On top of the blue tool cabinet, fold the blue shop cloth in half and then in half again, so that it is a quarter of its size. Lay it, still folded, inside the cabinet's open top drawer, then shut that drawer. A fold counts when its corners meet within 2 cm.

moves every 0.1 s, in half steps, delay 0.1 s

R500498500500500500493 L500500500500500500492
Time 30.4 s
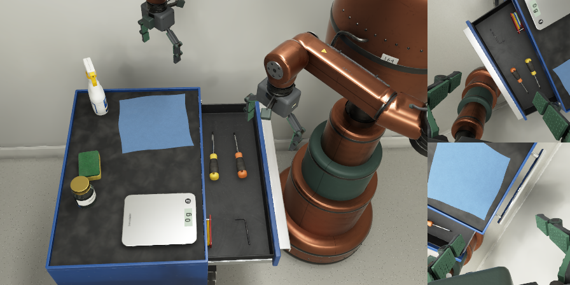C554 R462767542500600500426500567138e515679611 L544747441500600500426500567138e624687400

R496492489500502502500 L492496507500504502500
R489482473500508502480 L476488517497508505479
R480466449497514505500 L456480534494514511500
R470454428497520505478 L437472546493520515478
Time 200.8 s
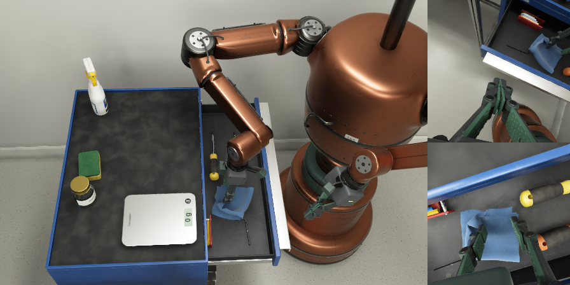C554 R519832444488599505499495600055e493746522 L578800407457590490477500597000e676686397

R495506495502514500500
R495502493500518500509
R495502493498520500500
R495502495498518500508
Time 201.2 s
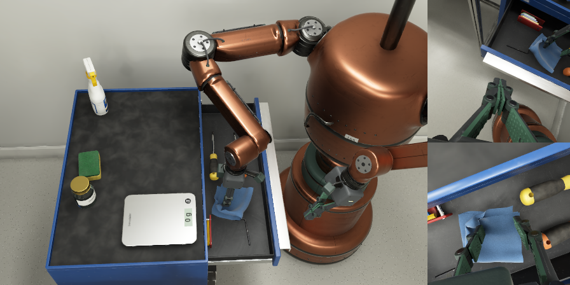C554 R518833443490599507506493600066e493747520 L578800407457590490477500597000e676686397

R495502495498516502500
R495500495498514502500
R497500495
R498500498500504500500
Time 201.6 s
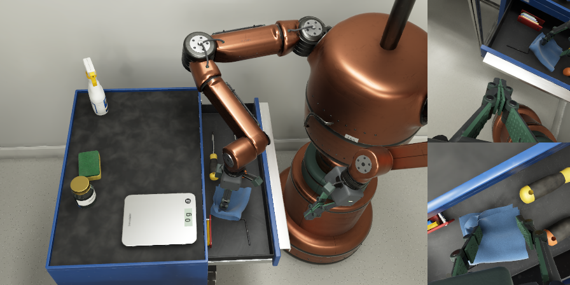C554 R518833442491599507516494599074e494748519 L578800407457590490477500597000e676686397

hold
hold
R500500500500496500506
R498500498500494500513
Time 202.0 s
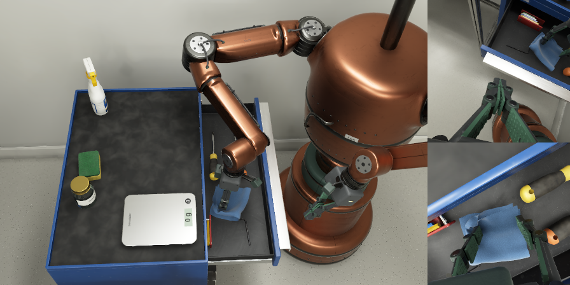C554 R517834441491599507518494598074e494748519 L578800407457590490477500597000e676686397

R498502498500492500500
R497502495498490502512
R499502496496490501500
R498502498496492501510
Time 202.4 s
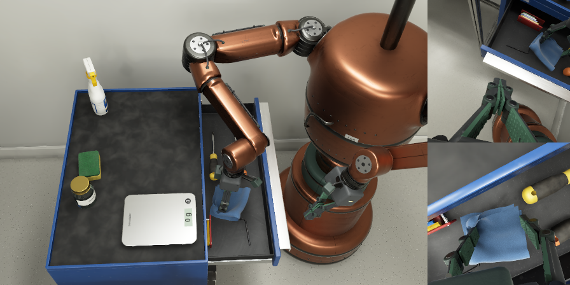C554 R517834441490599507514495599091e494748519 L578800407457590490477500597000e676686397

R496502497496492501500
R496502497496494501508
R496502497496494499500
R498502498496496499500
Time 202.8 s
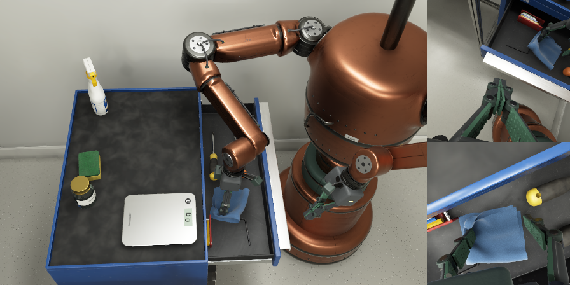C554 R516834440489599504509497600104e493749520 L578800407457590490477500597000e676686397

hold
hold
hold
R496498497496492507496
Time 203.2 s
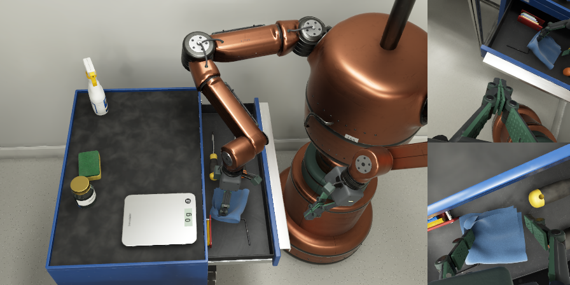C554 R516835440490599502507499600105e493749521 L578800407457590490477500597000e676686397

R495498495493486513493
R493500494488484516500
R495504495487488514500e497498514
R498506500486492509500
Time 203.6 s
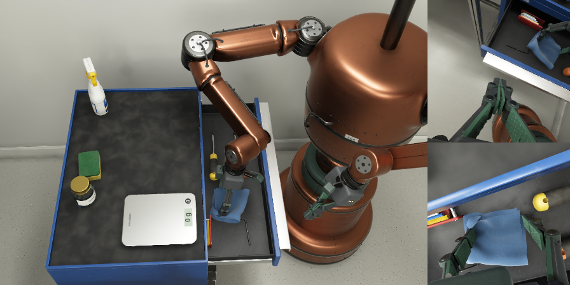C554 R515835439483599496500504600098e493749522 L578800407457590490477500597000e676686397

R500506500489496504503
R500504500
R501504496496500499507
R499506494
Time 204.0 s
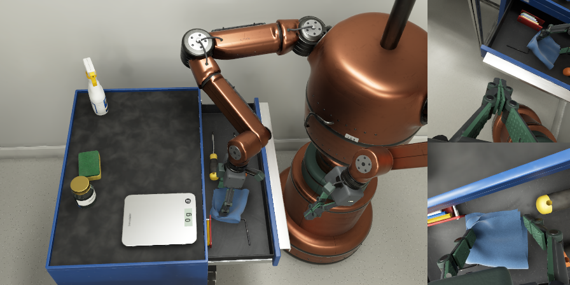C554 R515835439481598490497509600102e492749525 L578800407457590490477500597000e676686397

R499506494500502500506
R499506494
R499506494500500500505
R499504494500500500500
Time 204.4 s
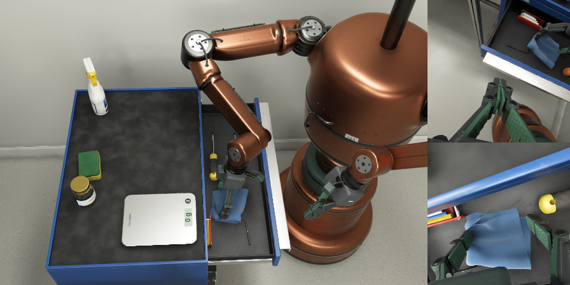C554 R515836437481598491498509600113e492750524 L578800407457590490477500597000e676686397

R499504496
R501504496
hold
hold
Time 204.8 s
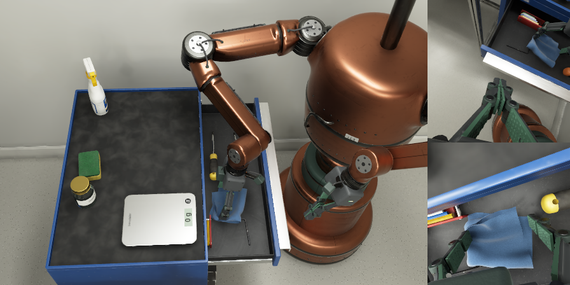C554 R515836437481598491498508600116e493750522 L579800407457590490477500597000e676686397

hold
R500500500492500500500
R500496500488500500500
R500490502486500499500
R500484502488500500496
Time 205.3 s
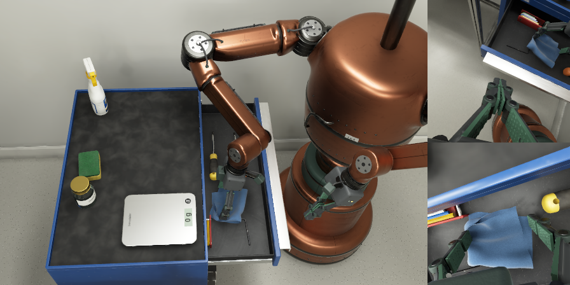C554 R515836437481597489498511599115e492750524 L579800407457590490477500597000e676686397

R500474502496500499500
R500466502502498502490
R503462505501482506485
R508466512496464511474
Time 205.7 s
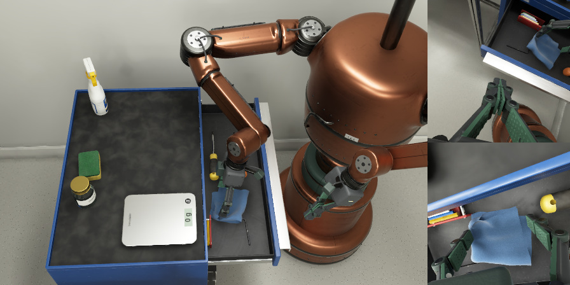C554 R515832437481597485497515599108e492749527 L578800407457590490477500597000e676686397

R509470514493452515500
R509472516490446516477e494482550
R511478515490446516500e496482548
R510484512490444516487
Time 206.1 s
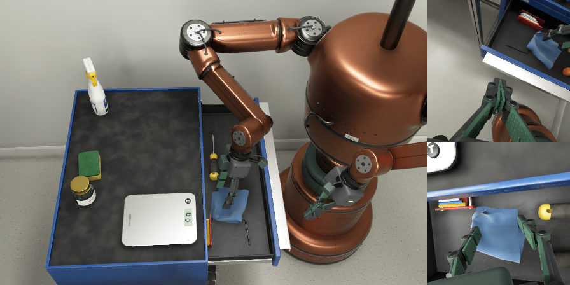C554 R516827439478595477472517595076e491746533 L578800407457590490477500597000e676686397

R508490510488434520500
R506496509487424522491
R507500508484416525500
R507500506484414525492
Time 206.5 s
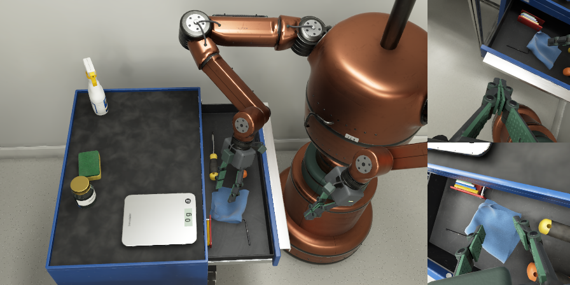C554 R517825441479590462437517576059e490745543 L579800407457590490477500597000e676686397

R507500506484414525500e506492577
R507502506484414525492e508486569
R507502506484414527500
R507504506484418525500
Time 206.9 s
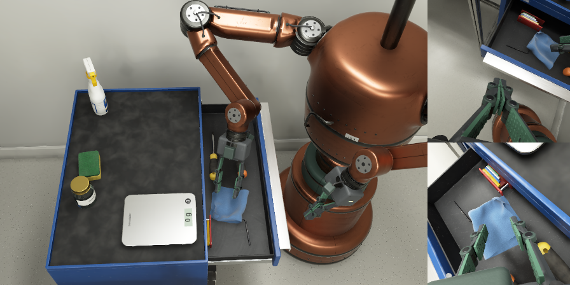C554 R519825442490583446406510533048e490744556 L578800407457590490477500597000e676685397

R504500503488442518500
hold
R502500500498490502500
hold
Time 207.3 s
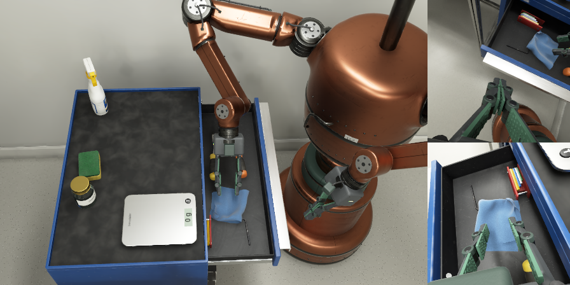C554 R519825442502579438400500496045e492742563 L578800407457590490477500597000e676686397

hold
R500498502500500500500
hold
hold
